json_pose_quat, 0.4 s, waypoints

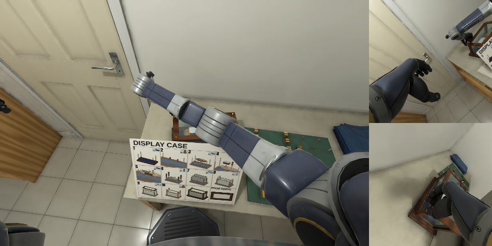R 571 -38 959, 1 0 -100, 5 -100 0, 13, tips 15 31 126, 24 59 126, 6 60 125, -10 40 66, -21 39 60. L 379 413 1258, 18 -11 -98, -85 49 -21, 66, tips 15 -6 125, 21 -87 125, 4 -87 125, -12 -88 122, -27 -89 109. Base. Head -9 56. Camera 107 -6 1576, 54 -8 -84, -15 -99 0
{"right": {"position": [0.571, -0.038, 0.959], "rotation": [0.001, 1.000, 0.023, 0.003], "gripper": 0.013, "thumb": [0.015, 0.031, 0.126], "index": [0.024, 0.059, 0.126], "middle": [0.006, 0.060, 0.125], "ring": [-0.010, 0.040, 0.066], "little": [-0.021, 0.039, 0.060]}, "left": {"position": [0.379, 0.413, 1.258], "rotation": [0.051, -0.497, 0.861, -0.091], "gripper": 0.066, "thumb": [0.015, -0.006, 0.125], "index": [0.021, -0.087, 0.125], "middle": [0.004, -0.087, 0.125], "ring": [-0.012, -0.088, 0.122], "little": [-0.027, -0.089, 0.109]}, "base": [0.000, 0.000, 0.000], "head": [-0.149, 0.986]}

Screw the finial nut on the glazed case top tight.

{"right": {"position": [0.566, -0.039, 0.964], "rotation": [0.000, 1.000, 0.028, 0.002], "gripper": 0.010, "thumb": [0.015, 0.034, 0.124], "middle": [0.006, 0.059, 0.125], "ring": [-0.010, 0.041, 0.066], "little": [-0.022, 0.039, 0.060]}, "left": {"position": [0.378, 0.413, 1.259], "rotation": [0.055, -0.497, 0.861, -0.094], "middle": [0.004, -0.088, 0.125], "little": [-0.027, -0.090, 0.109]}, "base": [-0.001, 0.000, 0.000], "head": [-0.146, 0.982]}
